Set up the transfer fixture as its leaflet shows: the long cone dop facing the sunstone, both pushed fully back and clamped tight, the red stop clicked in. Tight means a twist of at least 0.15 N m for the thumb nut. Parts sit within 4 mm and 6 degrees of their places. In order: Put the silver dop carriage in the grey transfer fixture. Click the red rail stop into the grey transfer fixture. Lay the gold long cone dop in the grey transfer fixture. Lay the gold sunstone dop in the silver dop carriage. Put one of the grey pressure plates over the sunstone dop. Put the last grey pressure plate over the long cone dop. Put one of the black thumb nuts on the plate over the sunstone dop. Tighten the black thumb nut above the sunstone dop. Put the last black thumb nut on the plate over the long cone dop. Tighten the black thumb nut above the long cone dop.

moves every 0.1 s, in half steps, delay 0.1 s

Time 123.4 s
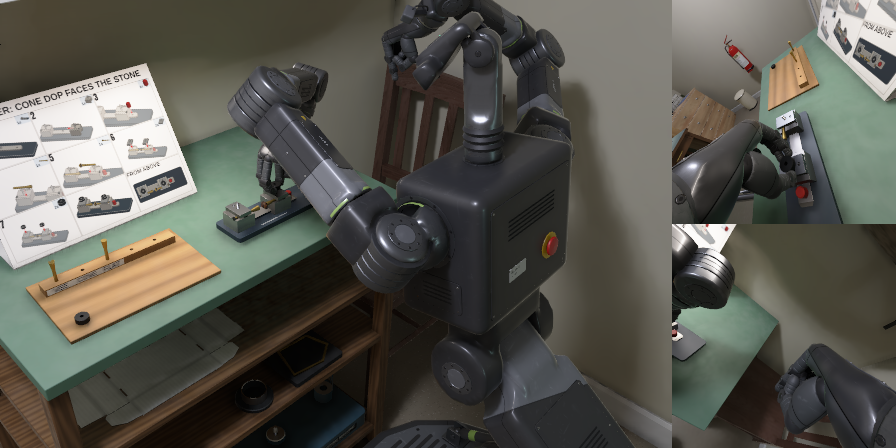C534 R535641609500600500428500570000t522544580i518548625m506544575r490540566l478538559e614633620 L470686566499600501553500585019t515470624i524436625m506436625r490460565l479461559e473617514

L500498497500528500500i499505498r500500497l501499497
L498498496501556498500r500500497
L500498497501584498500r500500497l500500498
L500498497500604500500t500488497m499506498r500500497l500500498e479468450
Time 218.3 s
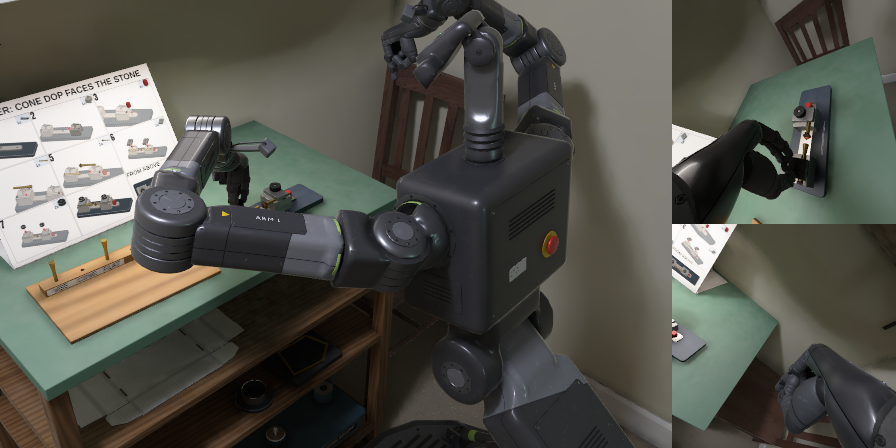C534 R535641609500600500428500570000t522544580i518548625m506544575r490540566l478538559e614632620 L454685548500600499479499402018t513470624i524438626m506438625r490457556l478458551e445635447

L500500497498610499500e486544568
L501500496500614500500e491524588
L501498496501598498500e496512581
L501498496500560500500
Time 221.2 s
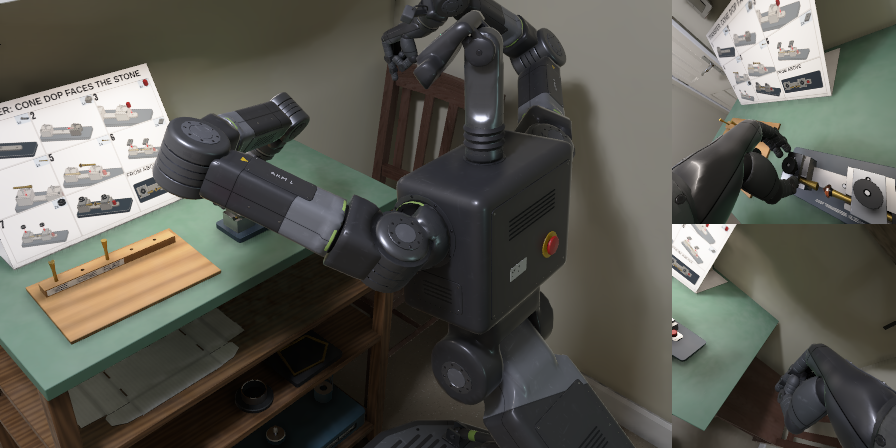C534 R535641609500600500428500570000t522544580i518548625m506544575r490540566l478538559e614632620 L452685549501600502600499506036t515478624i524428626m506428626r490460566l478461559e450621477

L501498498497374500500e557458592
L503498497498376499500e554470580
L501496498500384500500e535494562
L501494498500424500500e518502535
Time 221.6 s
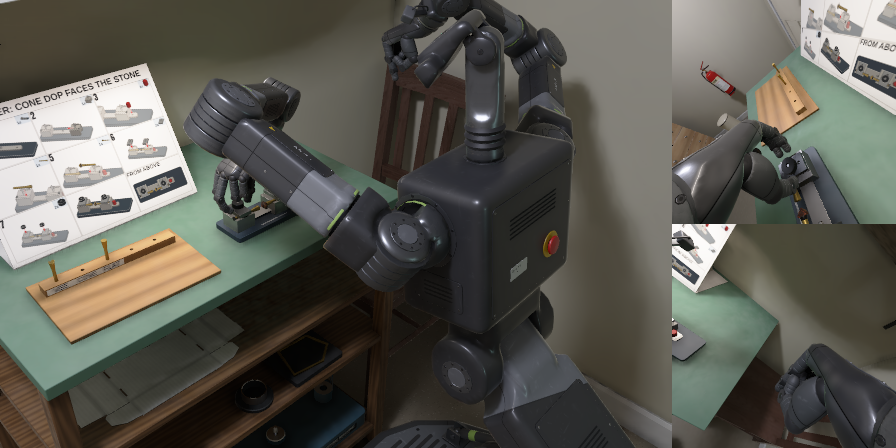C534 R535641609500600500428500570000t522544580i518548625m506544575r490540566l478538559e614632620 L452686548500600501563500578036t515478624i524428626m506428626r490460566l478461559e460614494

L500496497500464500500e503506515
L501500496
hold
hold
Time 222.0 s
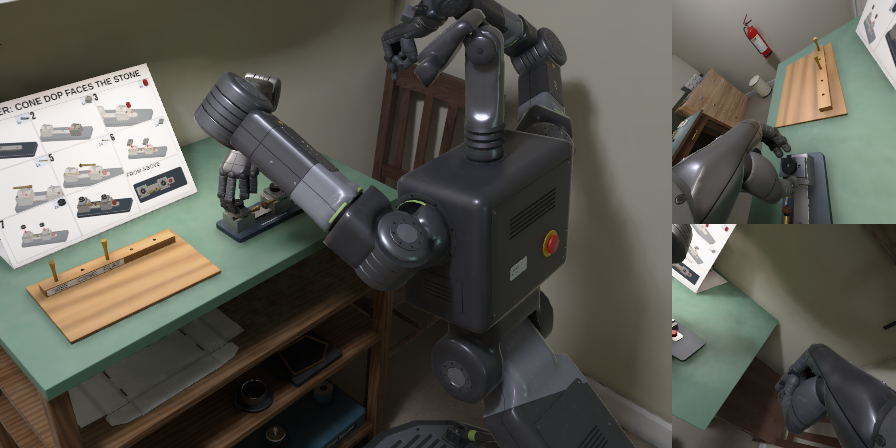C534 R535641609500600500428500570000t522544580i518548625m506544575r490540566l478538559e615632620 L452685548499600501533500595036t515478624i524428626m506428626r490460566l478461559e462614499

hold
Lt500497500i500504500m500503500
Lt500495500i500506500m500506500
Li500506500
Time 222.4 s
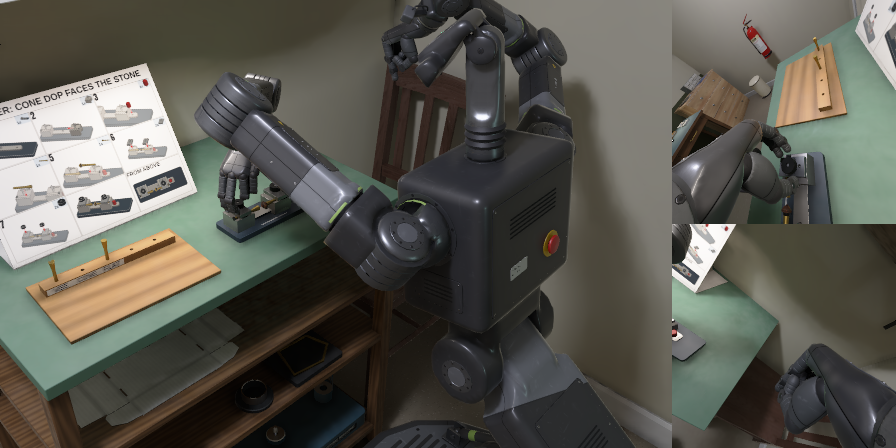C534 R535641609500600500428500570000t522544580i518548625m506544575r490540566l478538559e615632620 L452685548499600501533500594035t515478624i524429626m506428626r490460566l478461559e462614499

Lt500496500i500506500m500506500
Lt500496500i500506500m500506500
Lt500496500i500507500m500506500
Lt500501500i500507500m500506500
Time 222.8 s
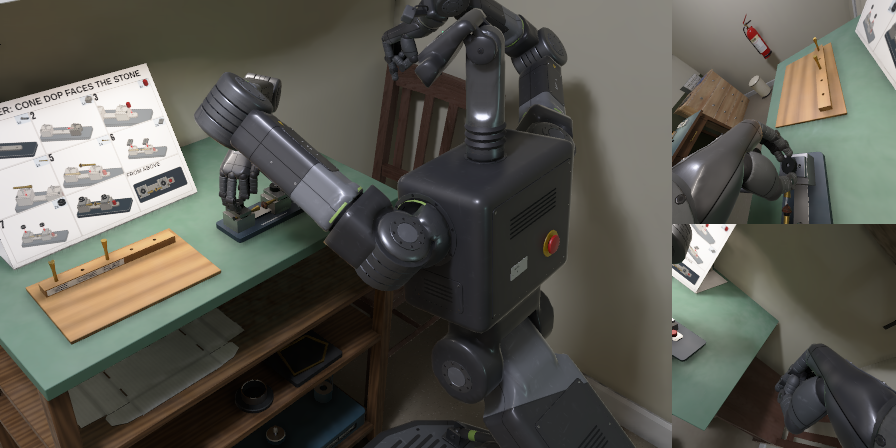C534 R535641609500600500428500570000t522544580i518548625m506544575r490540566l478538559e615632620 L452685548499600501533500594022t515473624i524437626m506436626r490460566l478461559e462614499

Lt500498499i499503499m500502499
Lt501491498i499504498m500503498r500500499l501500499
Lt502485496i498506497m500504497r500500497l501500497
L501498498500504500500t502483495i499508497m500506497
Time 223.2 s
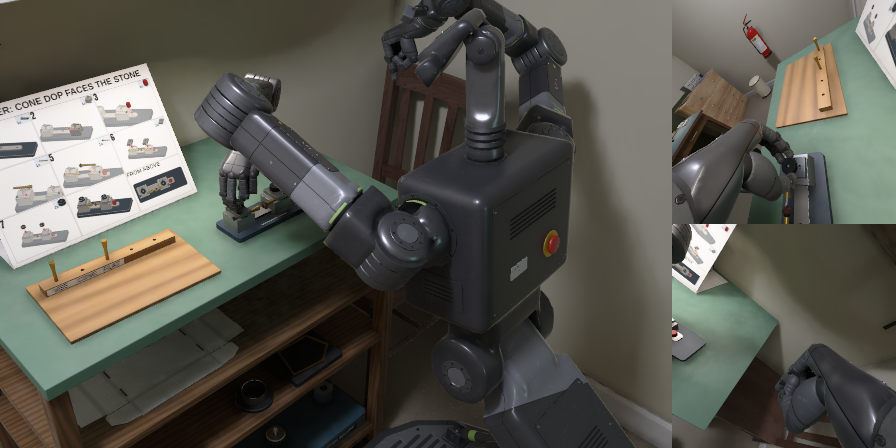C534 R535641609500600500428500570000t522544580i518548625m506544575r490540566l478538559e615632620 L452685547500600501533500594019t515473624i524439626m506439626r490460566l479461559e462614499

L500498497500516500500t502485496r500500497l501500497
L500496497500534500500r500500497
L500498497501568498500i498509497l501499498
L500498497501600498500r500500497l500500498e494476454
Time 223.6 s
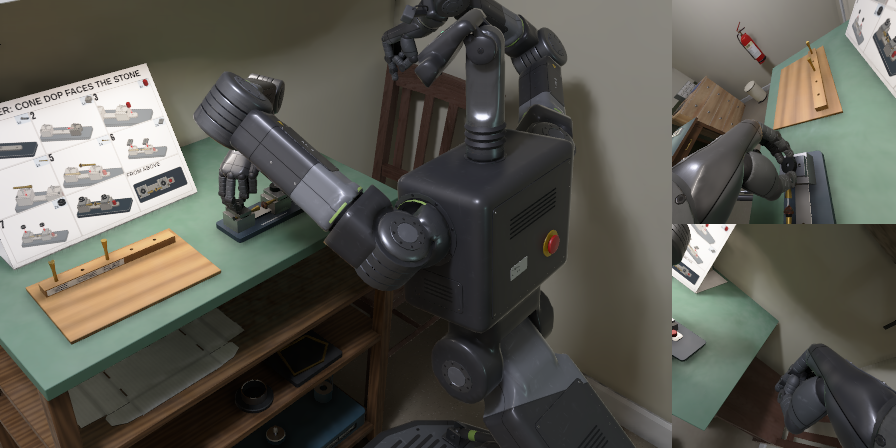C534 R535641609500600500428500570000t522544580i518548625m506544575r490540566l478538559e615632620 L452685548500600500543500590017t515471624i525439626m506439625r490460562l479461555e462614498

L500498497502616501500e489474437
L500498497502622501500r500499497l500500498e482480424
L501496498500622500500e472492410
L501498498500622500500e468504400
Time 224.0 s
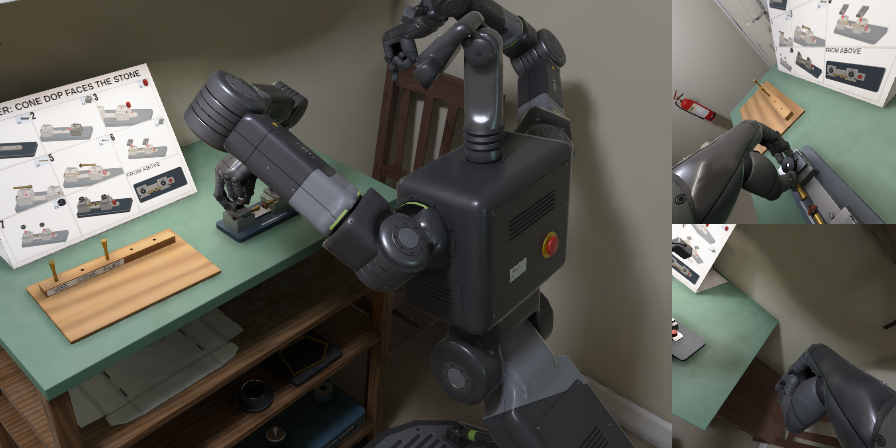C534 R535641609500600500428500570000t522544580i518548625m506544575r490540566l478538559e614632620 L452686548500600501591499540017t515471624i524439626m506439625r490460559l479461553e459609487

L503498497500622500500t501485496r499499498l500499499e466518390
L501498496501622498500e468532381
L501498496501620498500e471544384
L501498496501616498500t500486496r500498499l500499499e476552393
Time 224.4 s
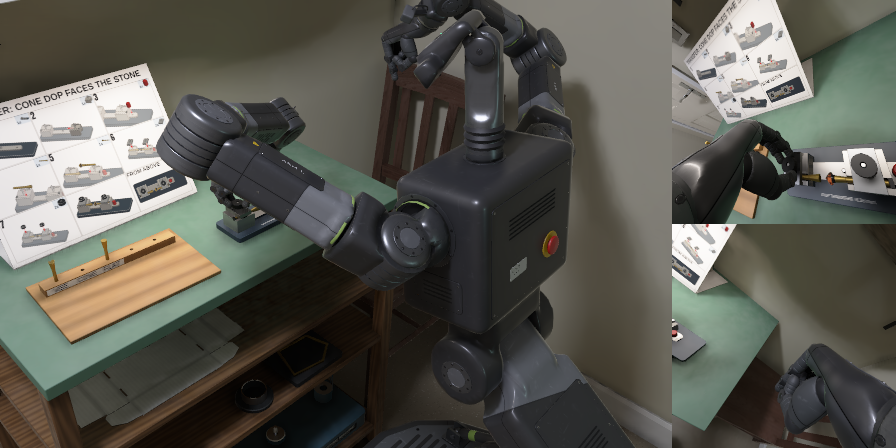C534 R535641609500600500428500570000t522544580i518548625m506544575r490540566l478538559e615632620 L453685549501600500592499461017t516471624i524438626m506439625r490458556l479460552e453612467

L503496497501606498500e484550415
L503498497501596498500e488546439
L503498497501588498500t498488497i498512497e488542457
L504498498501582498500e487540474
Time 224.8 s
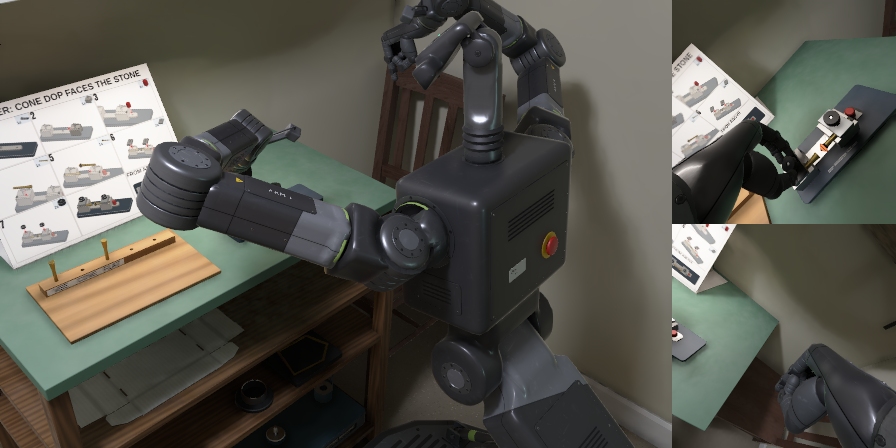C534 R535642609500600500428500570000t522544580i518548625m506544575r490540566l478538559e614633620 L453685549501600499543499410017t517470624i524437626m506439625r490457556l478459551e449621450

L504498498501576498500e488540490
L504498498500574497500e486542501
L503498497500572497500t495488496e484542513
L503498497500574497500e484538523
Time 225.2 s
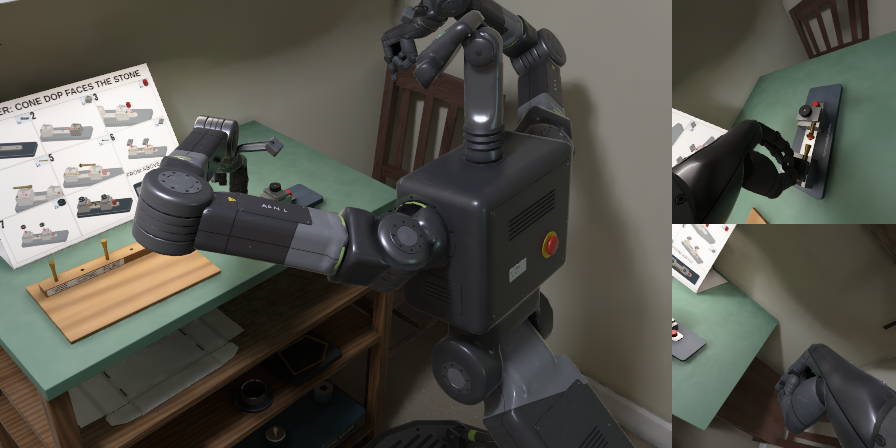C534 R535642609500600500428500570000t522544580i518548625m506544575r490540566l478538559e614633620 L454685549500600499492499400017t518470624i525438626m506439625r490457556l478459551e447628446

L504498495500574497500e485534534
L505500497498574496500e486530546
L507498495497574497500e488526552
L507498495497574497500e491520559
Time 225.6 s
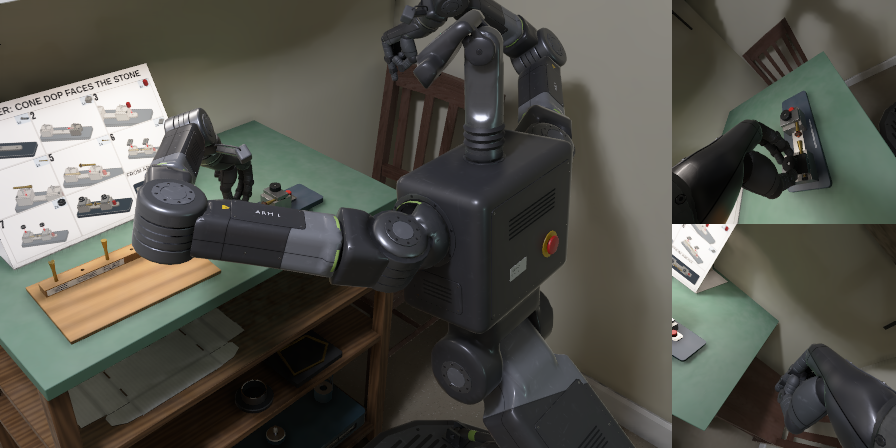C534 R535642609500600500428500570000t522544580i518548625m506544575r490540566l478538559e615632620 L454685548500600500447500415017t517470624i525437627m505440625r490457556l478459551e444635452

L506498492500570497500e493516559
L505500494498546496500
hold
L503500493497506497500t496488496i497513495m501504498
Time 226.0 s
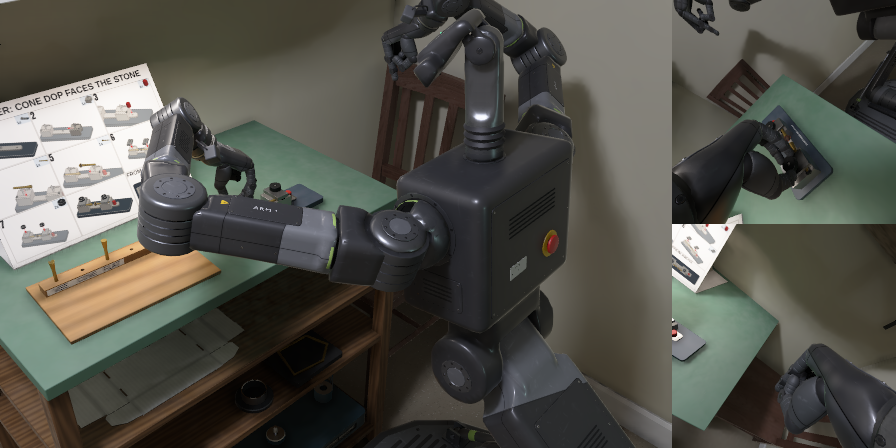C534 R535641609500600500428500570000t522544580i518548625m506544575r490540566l478538559e615632619 L454685548499600500417500444017t516470624i525437627m505440625r490457556l478459551e443638461

hold
hold
Li498512496m501503499
L503500493497496497500t498494499i499506499m500502500
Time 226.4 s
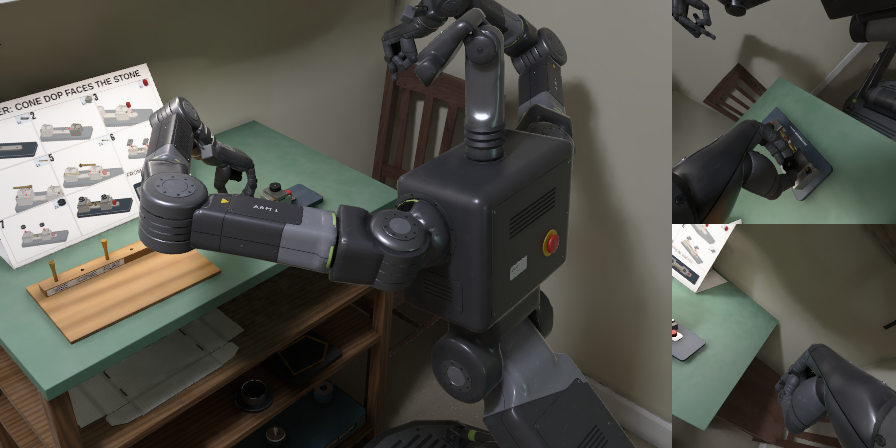C534 R535641609500600500428500570000t522544580i518548625m506544575r490540566l478538559e615632620 L454685548500600500416500446017t516470624i524437626m506440625r490457556l478459551e443638461

L503500493497490497500t500500501i500499500m499500500
L503500493498474499500t500501500m500499500
L502500494498458499500t500502500i500499500m500498500
L502500494497432497500i500498500m501498500e506482451
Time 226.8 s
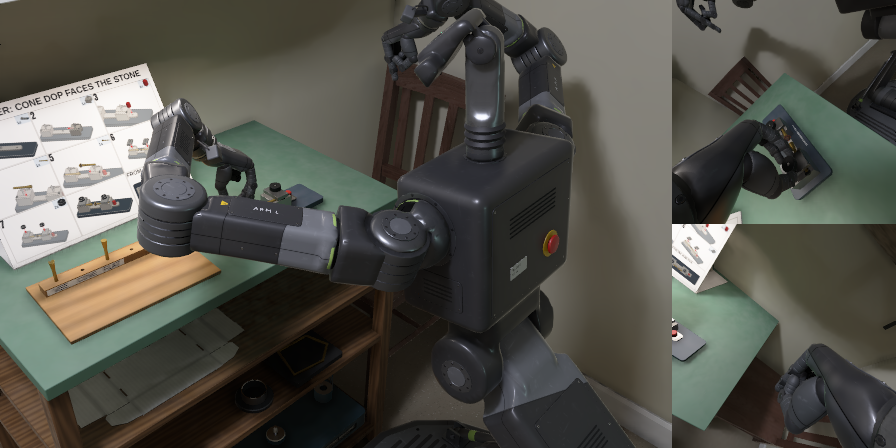C534 R535641609500600500428500570000t522544580i518548625m506544575r490540566l478538559e615632620 L454685548499600500422500437020t516472625i524435626m505438625r490457556l478459551e443638459

L501500496497412497500t500503500i500497500m500497500e513472443
Re496506502 L501498496498400499500t500507500i500491499m501491500r500501502l501502502e516462446
L501496498501402498500t500505500i500494499m501491499r500502506l501502505e521448458
L503498500501432498500t499503500m501494500r500502504l500501504e518456478
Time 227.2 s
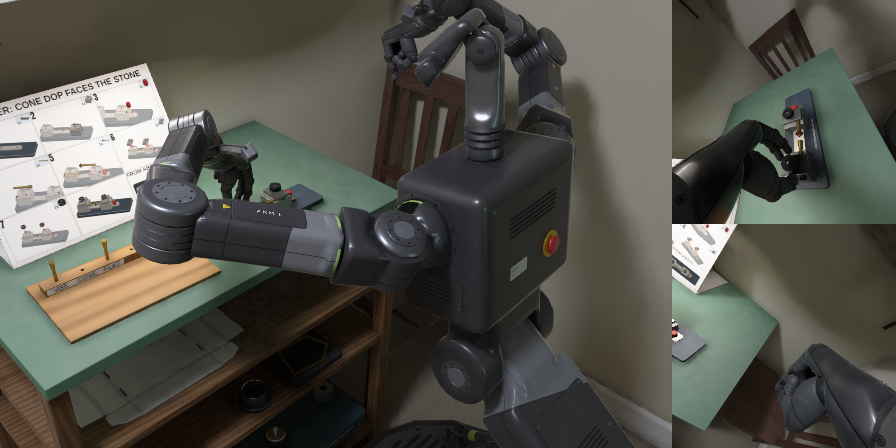C534 R535641608500600500428500570000t522544580i518548625m506544575r490540566l478538559e615632620 L454685548500600499468499405032t516477624i524429626m506431625r490458557l479460552e445633449

L503496500501470498500m500499500r500503504l500499504e509476495
Li500501500r500502504l500500504
Lm500501500l501501504
L501498498
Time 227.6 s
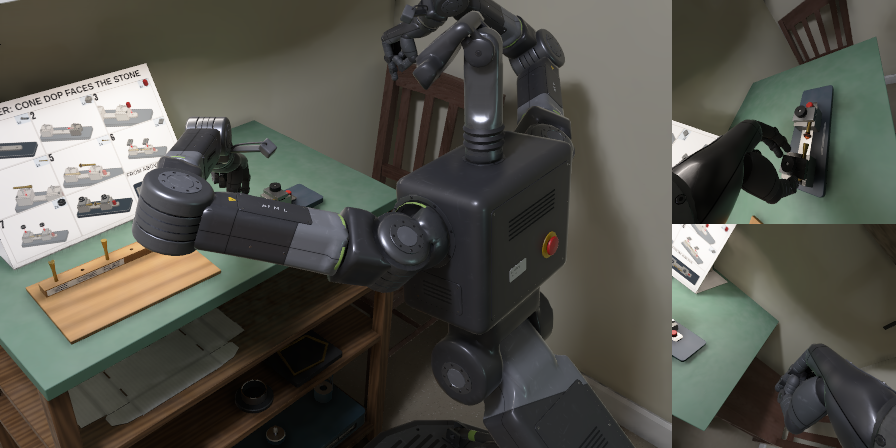C534 R535641609500600500428500570000t522544580i518548625m506544575r490540566l478538559e614633620 L454685548501600499489499401036t515478624i524428626m506428625r490461563l478460558e447627446

Lr500499501
Lr500499501
L502498501r500499501
hold
Lr500500501
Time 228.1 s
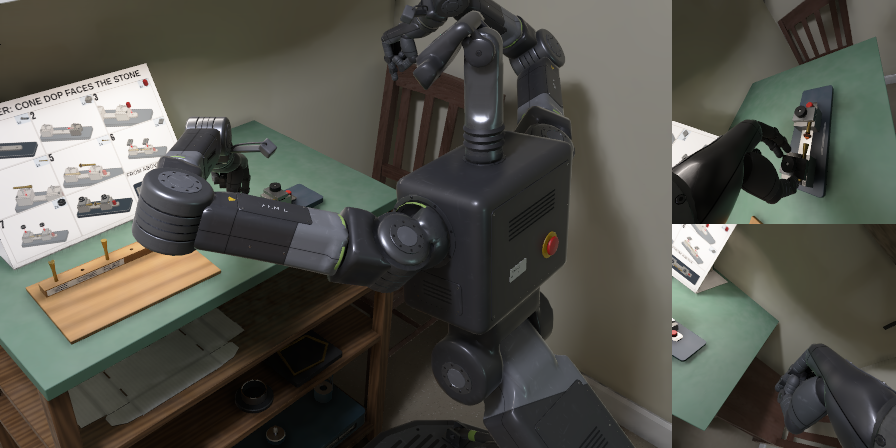C534 R535641609500600500428500570000t522544580i518548625m506544575r490540566l478538559e614633620 L454685548501600499488499401035t515478624i524428626m506428625r490460565l479461559e447627447

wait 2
Lt500495500i500506500m500505500
hold
Lt500495500i500506500m500505500
Lt500495500i500506500m500505500
Lt500495500i500506500m500505500
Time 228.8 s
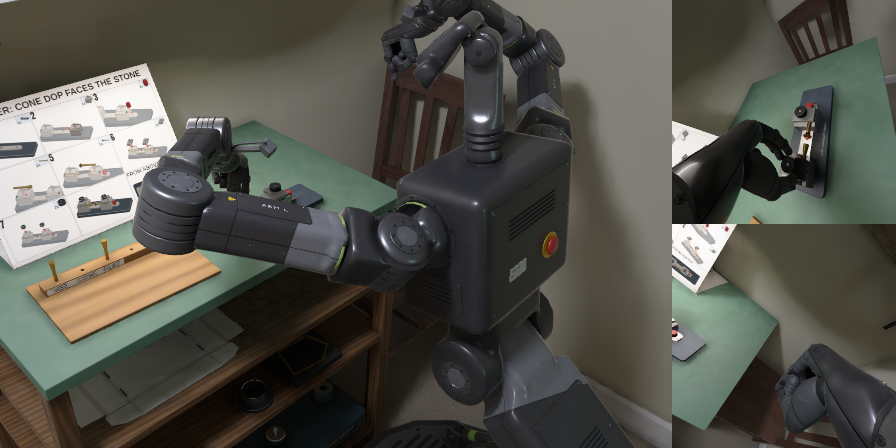C534 R535641609500600500428500570000t522544580i518548625m506544575r490540566l478538559e614633620 L454685549501600499488499401025t515474624i524434626m506433625r490460566l479461560e447627447

Lt500495500m500505500
L501498498500506500500t500499499i499503499m500501500
L501498498500524500500t501489497i498507498m500504498r500500499l500500499
L503500497500538500500t502478493i498512496m500509496r500500497l500500498
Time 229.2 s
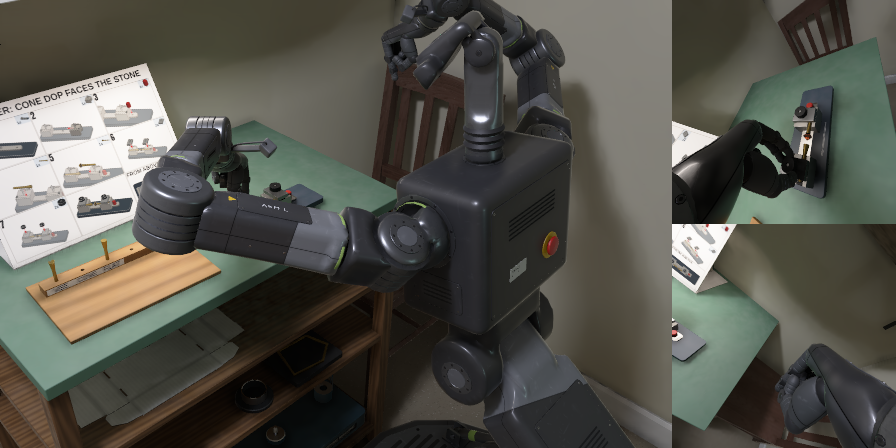C534 R535641609500600500428500570000t522544580i518548625m506544575r490540566l478538559e614633620 L454685549501600499487499401020t515472625i524437626m506437626r490460566l479461560e447627447

L503498497500544500500t503471489i498516494m499512494l501500497
L501498498500546500500r500500497
L503498500500548500500t500473489i497517494m500513495r500500497l501499497e491516526
L503498500500548500500r500500497
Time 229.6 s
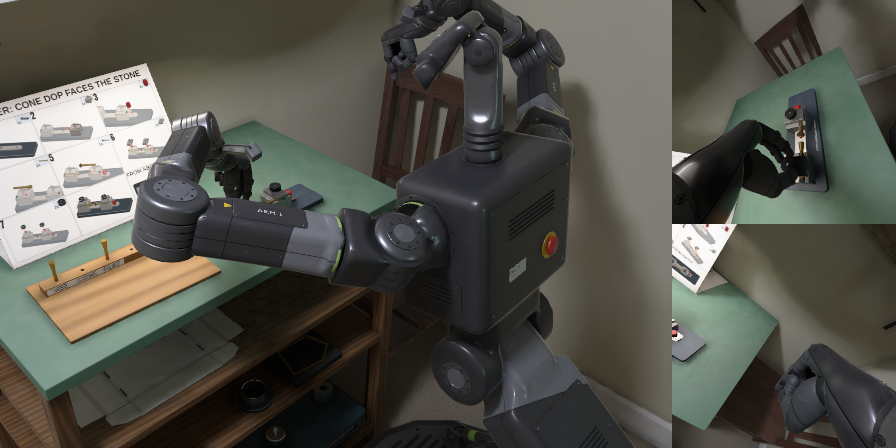C534 R535641609500600500428500570000t522544580i518548625m506544575r490540566l478538559e614633620 L454685548501600499462499408016t518469624i525438626m505438624r490460563l479461557e445632449

L506498499500546500500t497473489i496517494m501511495r500500497l500500498
L507498498500546500500t494473489r500500497l500500498
L508498496500548500500
L508498496498540499500
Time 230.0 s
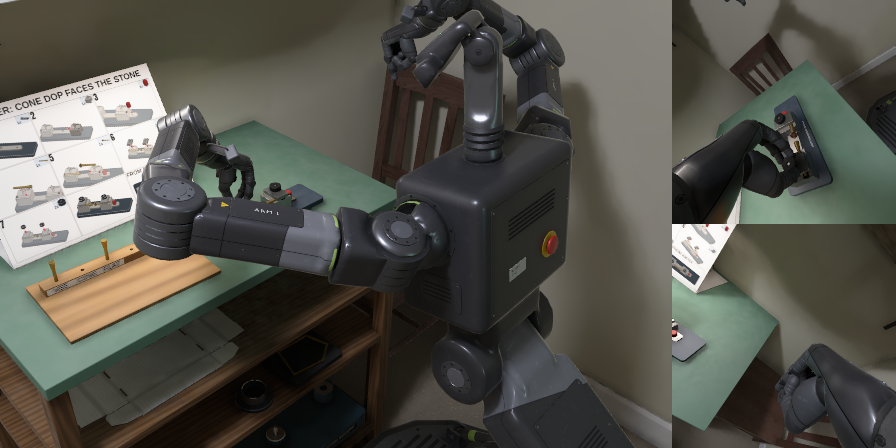C534 R535641609500600500428500570000t522544580i518548625m506544575r490540566l478538559e614633620 L454685548500600499436500423015t522469624i525438626m506440625r491460559l479461554e444635455

L507498498498524499500t492473489r500499498l500499498
L504498498
Lt491472488i497515494r499499499
hold
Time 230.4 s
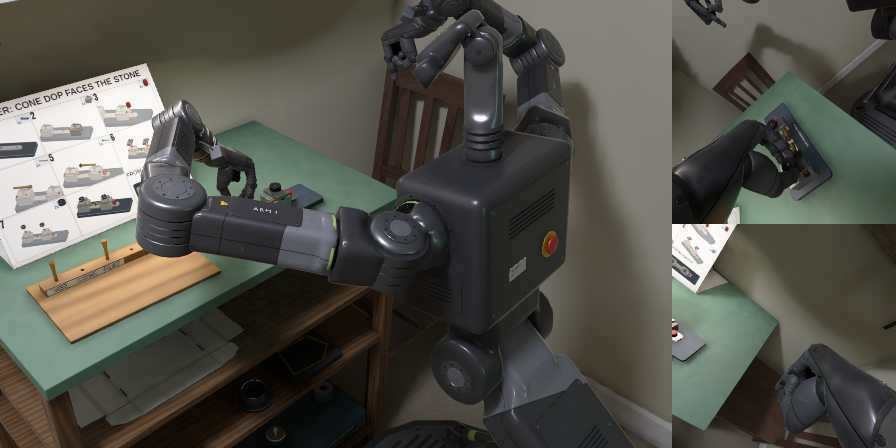C534 R535641609500600500428500570000t522544580i518548625m506544575r490540566l478538559e614633620 L454685548501600499423500436015t521469624i524439626m506439625r491460557l479460552e443637459

Lt495478492i498512496m500508497r500499500l500499500
L504498498500498500500t496491498i499505499m500503499
L503498497499494502500t500501500i500499500m500499500r501500500l500501500
L503498497499488502500t500501500i500499500r500501500l500501500e502490494
L503498497500484500500t500501500i500498500m500498500e502490491
L501498498500484500500t500502500i500498500m500498500
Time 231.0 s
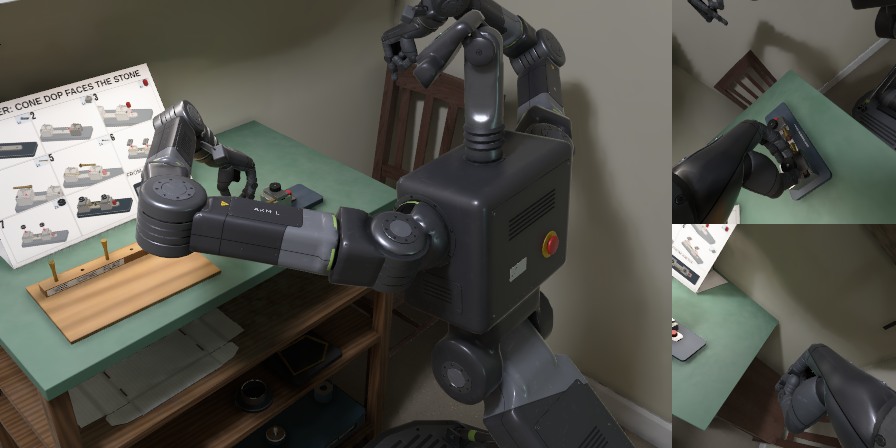C534 R535641609500600500428500570000t522544580i518548625m506544575r490540566l478538559e614633620 L454685548500600499426499433019t522471625i524438626m506438625r491459557l478460551e443636458

L501498498500486500500t499504500i500494500m500495500r500500501l501500501
L503490500500490500500t497509500i500489500m500488500r500500504l501501503
L503480500t495508499i499490499m500490500r500501504
L503462500r500500506l500501505
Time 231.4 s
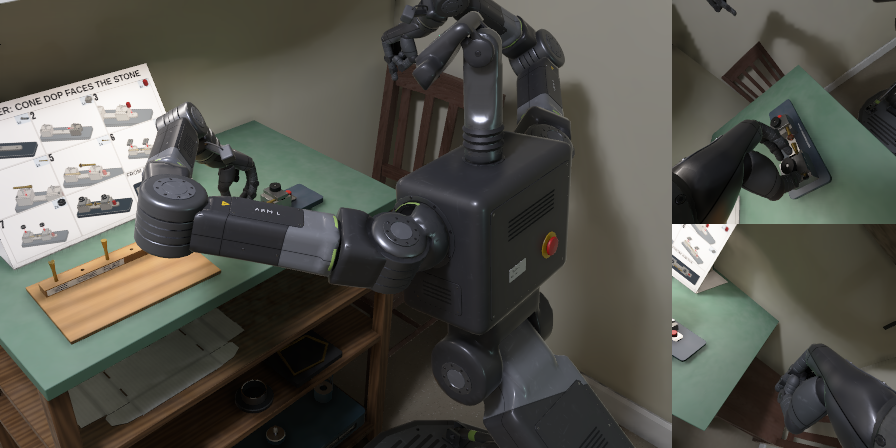C534 R535641609500600500428500570000t522544580i518548625m506544575r490540566l478538559e614633620 L455685548501600499432500427030t520476625i524431626m506431625r491460558l479460553e444635456

L503448500t497501500i500498500
L502438501r499499503l500500503e506474505
L500434500i500501500m501500500r499500502e508470506
L501440498t499500500r500500502l500500502
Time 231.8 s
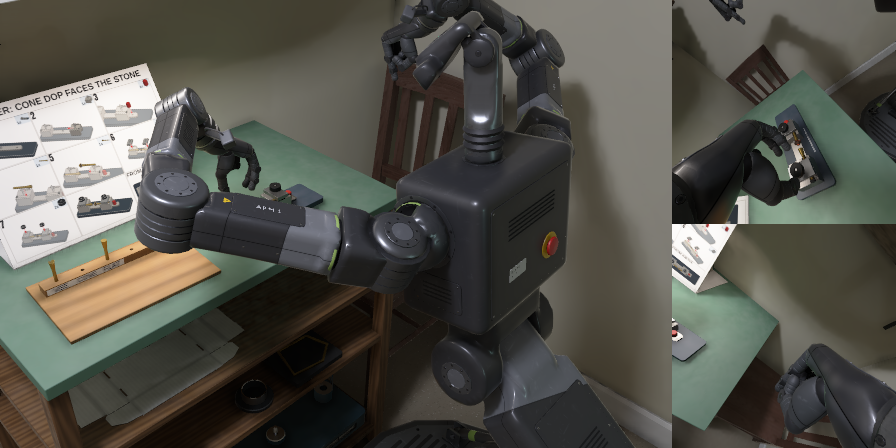C534 R535641609500600500428500570000t522544580i518548625m506544575r490540566l478538559e614633620 L455677548501600499433500426041t516481624i524425626m506425625r490460564l478461558e444632456

L503458497
L501470498
L498482499
L500490497
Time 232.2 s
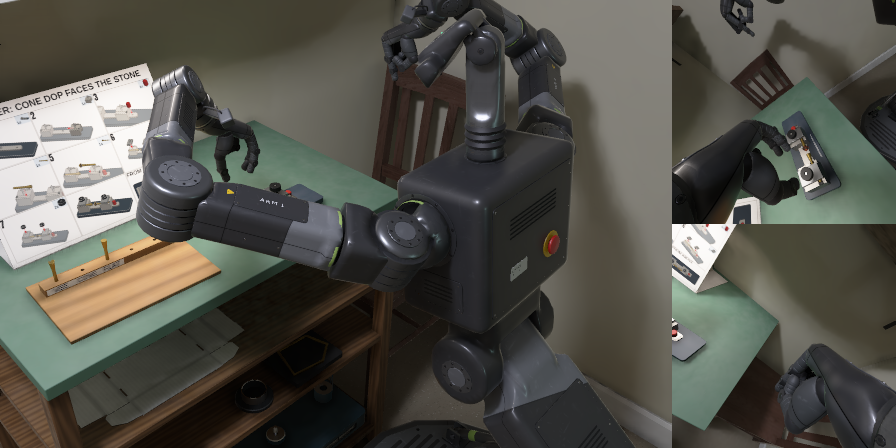C534 R535641609500600500428500570000t522544580i518548625m506544575r490540566l478538559e614632620 L455668548501600499433500426040t515481624i524426625m507425625r490460566l478461559e446628457

hold
hold
hold
hold
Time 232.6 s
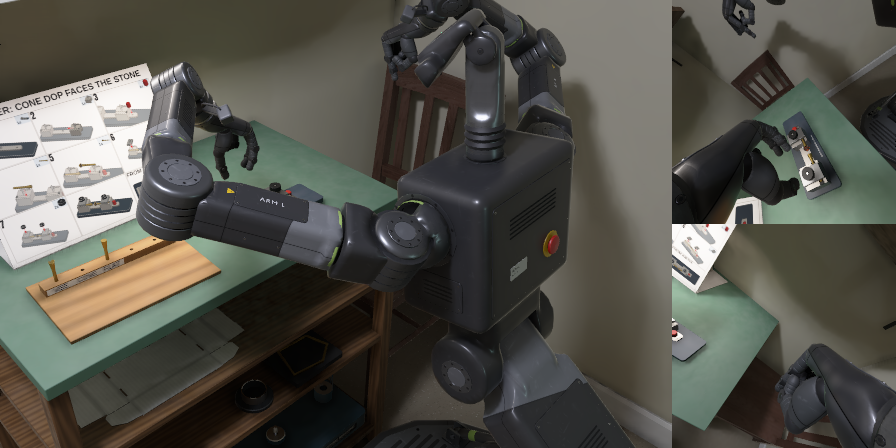C534 R535641609500600500428500570000t522544580i518548625m506544575r490540566l478538559e614632620 L455666548501600499433500426040t515481624i524426625m507425625r490460566l478461560e446628457

hold
hold
hold
hold
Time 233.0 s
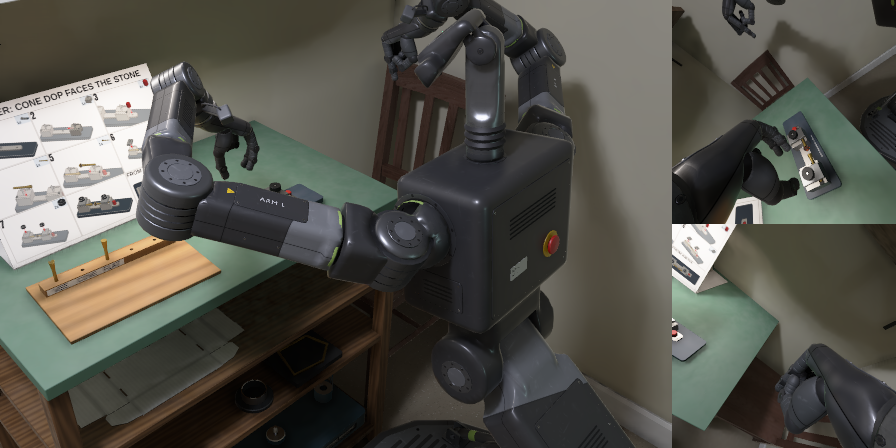C534 R535641609500600500428500570000t522544580i518548625m506544575r490540566l478538559e614632620 L455667548501600499433500426040t515481624i524426625m507425625r490460566l478461560e446628457

hold
hold
